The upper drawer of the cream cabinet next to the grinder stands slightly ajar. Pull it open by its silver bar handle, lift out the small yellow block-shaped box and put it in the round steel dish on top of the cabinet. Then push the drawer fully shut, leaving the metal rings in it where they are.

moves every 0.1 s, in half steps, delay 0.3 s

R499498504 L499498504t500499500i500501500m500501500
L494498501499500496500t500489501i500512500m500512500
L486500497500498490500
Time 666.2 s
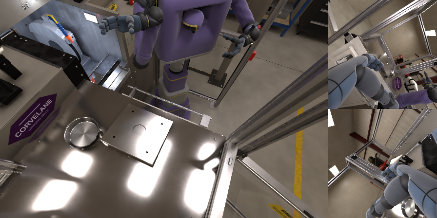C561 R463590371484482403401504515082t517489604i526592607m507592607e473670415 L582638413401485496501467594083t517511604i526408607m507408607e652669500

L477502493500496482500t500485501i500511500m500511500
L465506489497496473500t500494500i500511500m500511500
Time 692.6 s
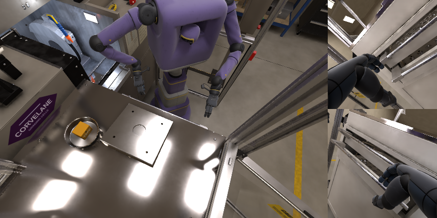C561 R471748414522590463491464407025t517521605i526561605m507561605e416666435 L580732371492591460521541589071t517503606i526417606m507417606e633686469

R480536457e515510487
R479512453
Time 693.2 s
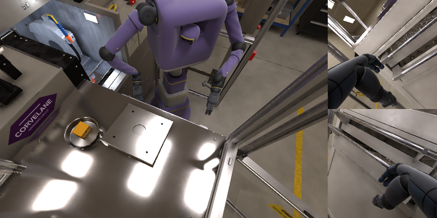C561 R466767405521590463490464407035t517514605i526565607m507565607e421674433 L581731373492591460521540589071t517503606i526417606m507417606e634686470

R486494471m500505500
R491494482500502500500
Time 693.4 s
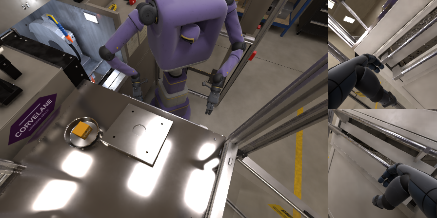C561 R465767404521590463490464407033t517514605i526563607m507563607e421673433 L581731373491591460521541589071t517503606i526417606m507417606e634686470

Rm500505499
hold
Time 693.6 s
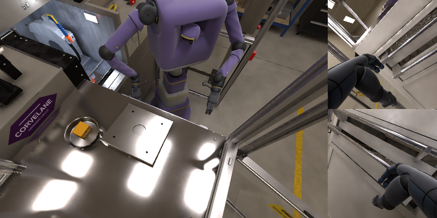C561 R464767400521590462490463408033t517514605i526563607m507563607e421672433 L581731373491591460521541589071t517503606i526417606m507417606e634686469

hold
Ri500501500m500505499
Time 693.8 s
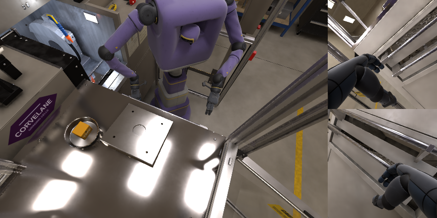C561 R464767399520590462490463408034t517514605i526564607m507564607e421672433 L580731372492591460521540589071t517503606i526417606m507417606e634686469

R500490502t500490500i500511500m500516499
R504488511t500488500i500513500m500520498
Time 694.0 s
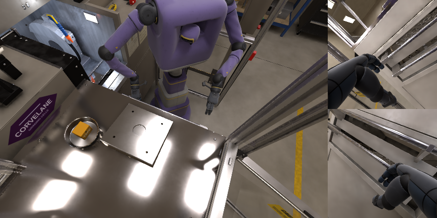C561 R464767399520590462490464407035t517514605i526565606m507565606e421672433 L581731373492591460521541589071t517503606i526417606m507417606e634686469

R509486524m500521498
R516486540m500516498
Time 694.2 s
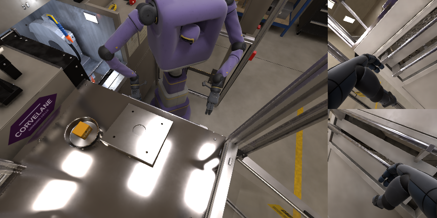C561 R464766400520590462490464407044t517510605i526570606m507570606e421672433 L581731373492591460521540589071t517503606i526417606m507417606e634686469

R523486556m500503500
R527484560m500497501
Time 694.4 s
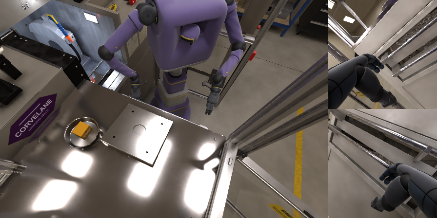C561 R464765402520590462489463408059t517505605i526579606m507579606e420672433 L580731373492591460521540589071t517503606i526417606m507417606e634686470

R522486553
R516490540
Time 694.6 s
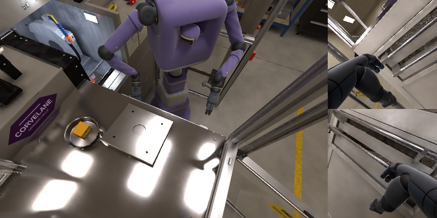C561 R467764407520590462489463408064t517503605i526582606m507582606e420673434 L580731373492591460521540589071t517503606i526417606m507417606e634686470

R511492525m500499500
hold
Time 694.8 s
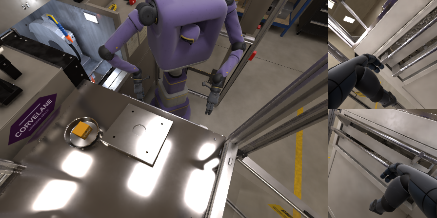C561 R469763413520590462489463408061t517502605i526579606m507579606e420674435 L580731373492591460521540589071t517503606i526417606m507417606e634686470

hold
R501498504
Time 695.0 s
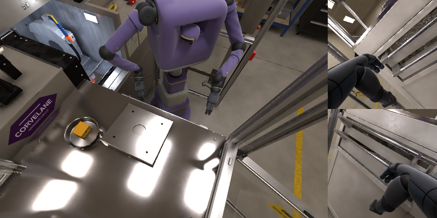C561 R470762415520590462489463408061t517502605i526578607m507578607e420675436 L581731373492591460521540589071t517503606i526417606m507417606e634686470

hold
hold
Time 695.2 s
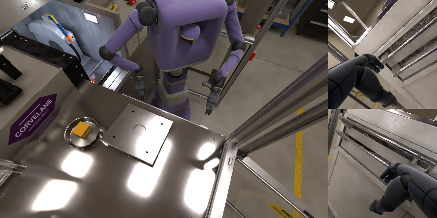C561 R470762415520590462489463408060t517502605i526578606m507578606e420675436 L581731373492591460521540589071t517503606i526417606m507417606e634686470

hold
hold
hold
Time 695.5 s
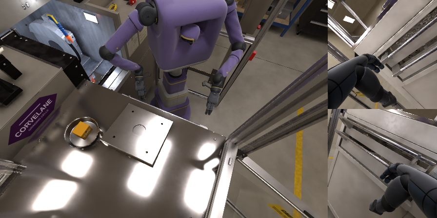C561 R470762416520590462489463408060t517502605i526578606m507578606e420675436 L580731373492591460521540589071t517503606i526417606m507417606e634686470

hold
hold
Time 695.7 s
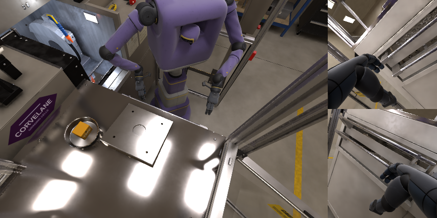C561 R471762416520590462489463408060t517502605i526578606m507578606e420675436 L580731373492591460521540589071t517503606i526417606m507417606e634686470

hold
hold
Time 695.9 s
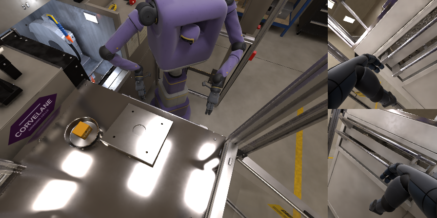C561 R471762416520590462489463408060t517502605i526578606m507578606e420675436 L580731373492591460521540589071t517503606i526417606m507417606e634686470

hold
hold
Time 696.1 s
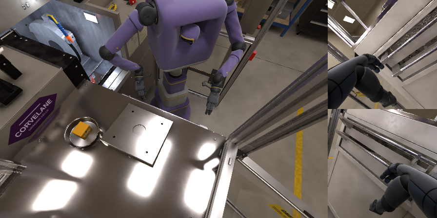C561 R471762416520590462489463408060t517502605i526578606m507578606e420675436 L580731373492591460521540589071t517503606i526417606m507417606e634686470

done
